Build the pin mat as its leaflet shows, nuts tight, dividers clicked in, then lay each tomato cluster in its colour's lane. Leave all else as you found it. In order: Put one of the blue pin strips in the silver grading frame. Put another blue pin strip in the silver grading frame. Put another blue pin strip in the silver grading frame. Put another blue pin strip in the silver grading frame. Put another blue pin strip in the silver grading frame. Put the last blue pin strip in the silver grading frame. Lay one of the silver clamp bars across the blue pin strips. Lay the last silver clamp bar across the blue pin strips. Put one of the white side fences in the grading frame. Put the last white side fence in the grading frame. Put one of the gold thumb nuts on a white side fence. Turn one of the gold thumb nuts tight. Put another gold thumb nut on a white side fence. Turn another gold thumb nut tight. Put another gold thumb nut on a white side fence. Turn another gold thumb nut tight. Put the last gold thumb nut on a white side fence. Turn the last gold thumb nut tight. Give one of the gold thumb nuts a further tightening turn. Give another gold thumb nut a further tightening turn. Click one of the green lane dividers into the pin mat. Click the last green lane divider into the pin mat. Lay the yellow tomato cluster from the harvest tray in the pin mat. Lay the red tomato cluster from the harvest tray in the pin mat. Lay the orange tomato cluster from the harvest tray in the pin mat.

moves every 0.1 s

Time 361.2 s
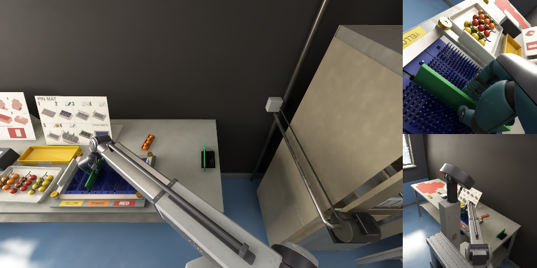C545 R364689372498600499400498500016t515532621i523565623m507562622r492530574l482529567e413637360 E501546

R502486501t500498501i501502500m500503501r500501503
R506475502i501501500r500501502
R521476505i501500500m500502500l501501501
R537482510i500499500
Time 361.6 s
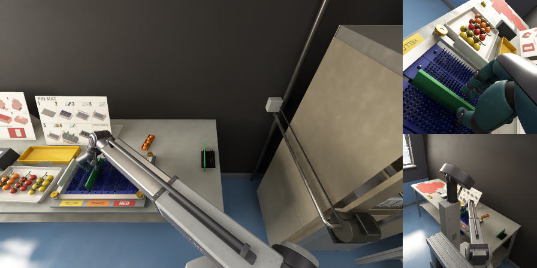C545 R368681373498600500400498501020t515530622i524566623m507565623r492531577l482531569e416630361 E501546

R548491512l500501501
R552498513l500501501
R553500513l500501501
R554500514l500501501
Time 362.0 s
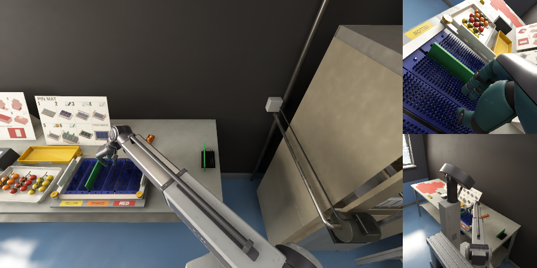C545 R387679377497600500400497500020t515530622i523565623m507565623r492531578l482532570e437628364 E501546

R554500514
R554501514
R553501514
R553501513
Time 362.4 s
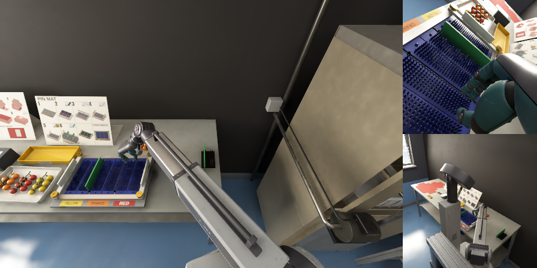C545 R410679383497600500400497500020t515530622i523565623m507565623r492531578l482532570e458628367 E501546

R554500514500500498500
R554500514
R553500514
R553501513
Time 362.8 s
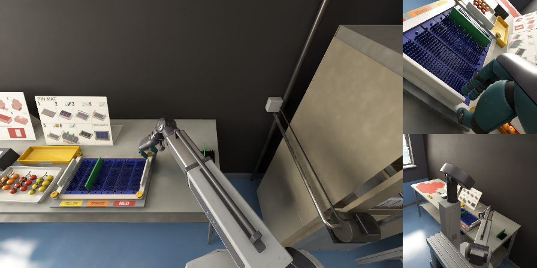C545 R436679389498600500400498501020t515530622i523565623m507565623r492531578l482532570e478628371 E501546

R554501514
R554501514
R554500514
R554500514
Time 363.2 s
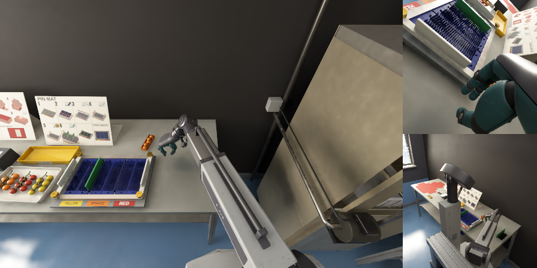C545 R460679394498600500400498501020t515530622i523565623m507565623r492531578l482532570e498628375 E501546

R553501514
R553501514
R554500514
R554500514
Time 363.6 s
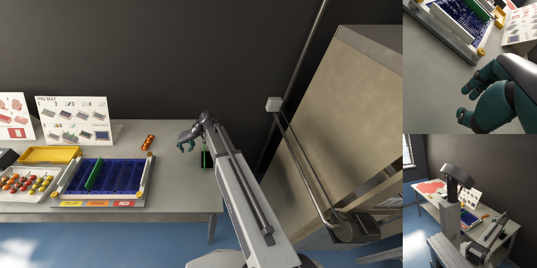C545 R483679400498600500400498501020t515530622i523565623m507565623r492531578l482532570e517628379 E501546

R554501514
R551501514500500499500
R542500511
R530500508
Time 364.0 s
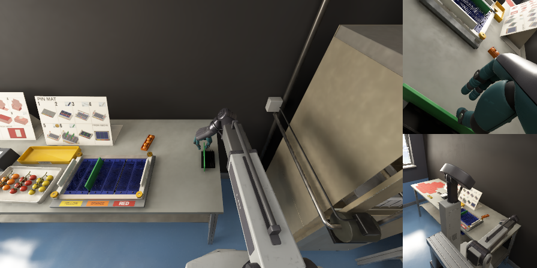C545 R503679404499600500400499501020t515530622i523565623m507565623r492531578l482532570e534628383 E501546

R516501505
hold
R501500501
hold
hold
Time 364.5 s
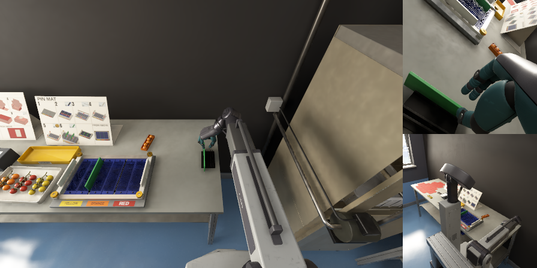C545 R508680406499600500400499501020t515530622i523565623m507565623r492531578l482532570e537628384 E501546

R495510495
R491520491
R492524493
R496524496
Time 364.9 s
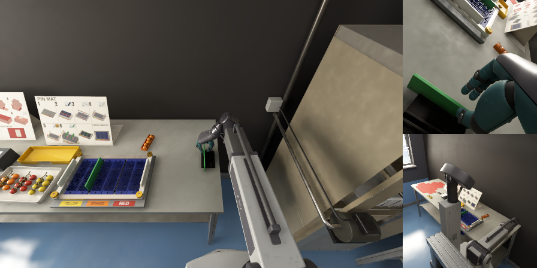C545 R505687403500600500400500501020t515530622i523565623m507565623r492531578l482532570e535634382 E501546

R499522499
R501520500
R501512501
hold
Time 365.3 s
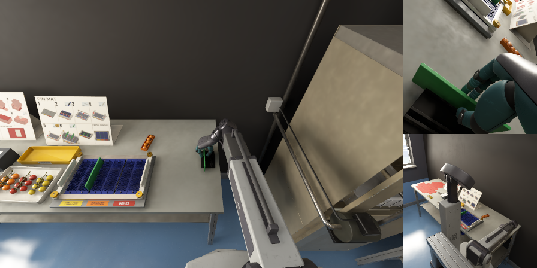C545 R505695402499600500400499501020t515530622i523565623m507565623r492531578l482532570e535641382 E501546

hold
hold
Rt500504500i500497500m500497500
Rt500505500i500496500m500495500
Rt500505500i500495499m500495500
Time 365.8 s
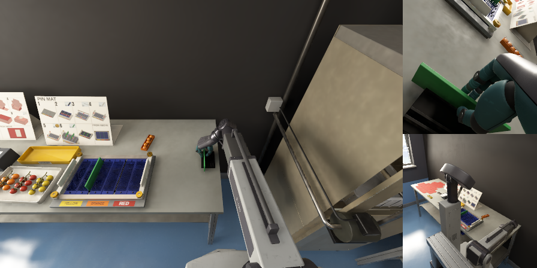C545 R505695402500600500400500501015t515533622i523563623m507563623r492531578l482532570e535641382 E501546

Rt500505500i500495499m500495500
Rt500504500m500495500
Rt500504500i500499500m500495500
Rt500504500m500495500
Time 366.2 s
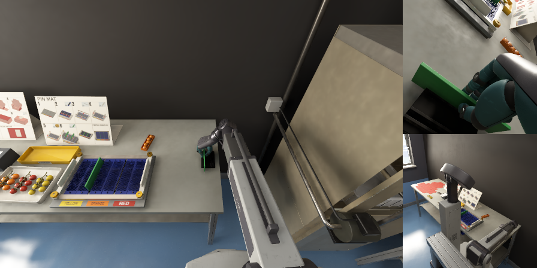C545 R505695402500600500400500501005t515537622i523558622m507557623r492531578l482532570e535641382 E501546

Rt500500499i500499500m500499500
Rt500500499i500496499
hold
Ri500496499
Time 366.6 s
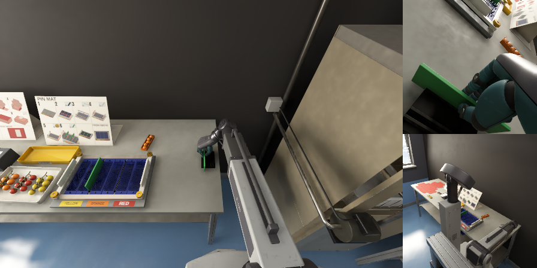C545 R505695402500600500400500501004t515537622i524556621m507556623r492531578l482532570e535641382 E501546

Ri500501500m500498499
Rt502515494i499495498m499492496r500499498l501500499
Rt504527487i497488496m498486493r500499496l501499496
Rt505534480i496483493m498482490l502499496
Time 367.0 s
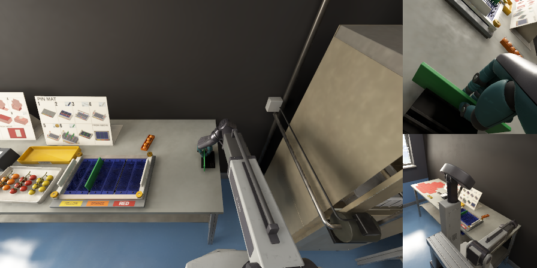C545 R505695402500600500400500501001t515539621i523555621m504555622r492531576l482532568e535641382 E501546

Rm499482490r500499496l502499496
Rt506532481i499483493r500499496l502500496
Rr500499496l501499496
Ri503483493r500499496l501499496
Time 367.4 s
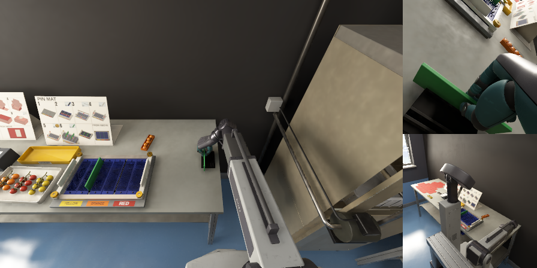C545 R505695402499600500400499501000t514539621i517554621m506554622r492530572l484531563e535641382 E501546

Rr500499496l500499496
Rr500499496
Rt505532481l501500505
Rl501500505
hold
Rl502500505
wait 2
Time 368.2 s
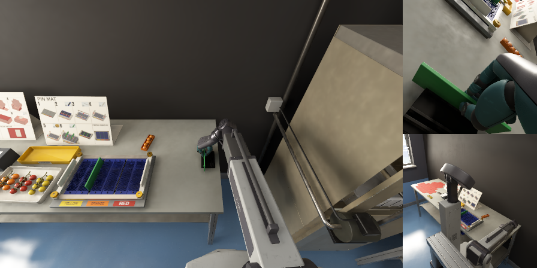C545 R505695402499600500400499501000t515540621i519554621m507554622r493529571l484529564e535641382 E501546

hold
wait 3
R501488500
R501476500
R501470500
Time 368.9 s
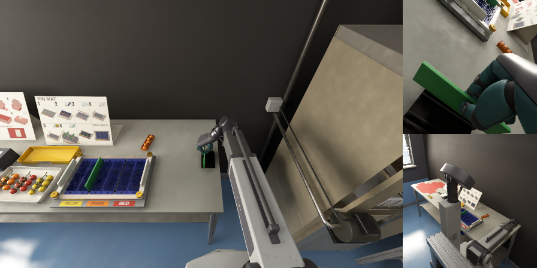C545 R505688402500600500400500501000t515540621i519555621m507554622r493529571l484529564e535637381 E501546

R500467501
R497467500
R491470498
R478477494500501500500
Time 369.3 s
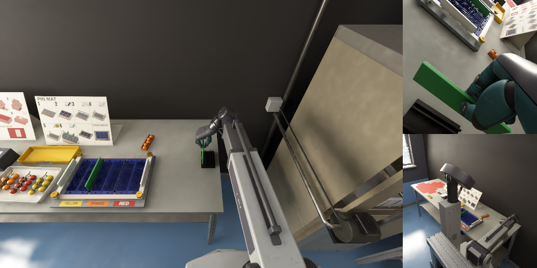C545 R503676402500600500400500501000t515540621i519555621m507554622r493529571l484529564e533625381 E501546

R464486490
R455494488500500500500
R452498487
R451499486
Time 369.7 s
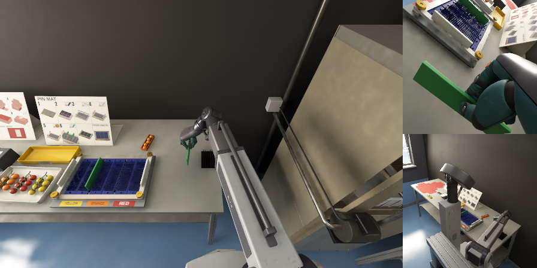C545 R484672397500600500400500501000t515540621i519555621m507554622r493529571l484529564e517622376 E501546

R451500486
R451500486
R451500487
R451499487
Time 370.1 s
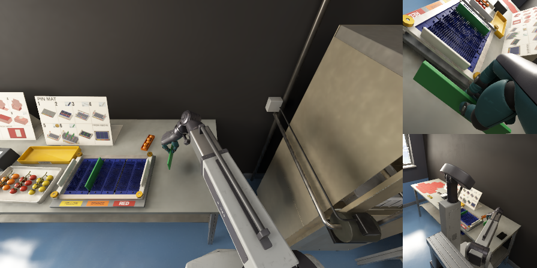C545 R462672391500600500400500501000t515540621i519555621m507554622r493529571l484529564e499622371 E501546

R451499486
R451500486
R451500487
R451500487
